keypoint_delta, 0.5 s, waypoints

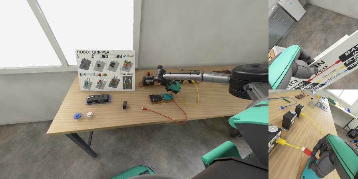R 288 485 498, 14 97 20, 99 -15 2, 0, tips 17 37 106, 19 50 107, 7 45 63, -10 43 56, -22 42 51. L -604 154 -254, 15 99 -1, 98 -15 -8, 0, tips 13 -38 125, 18 -51 125, 3 -52 125, -13 -51 122, -27 -54 109. Base. Camera 535, 2 69 72, 100 -3 0

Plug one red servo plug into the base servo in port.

R495509501500499501500500501t501506497i501494496m500500500r500500500l500499500 L500499499t502481492i501515493m501503498r500502499l500500500 B500500500
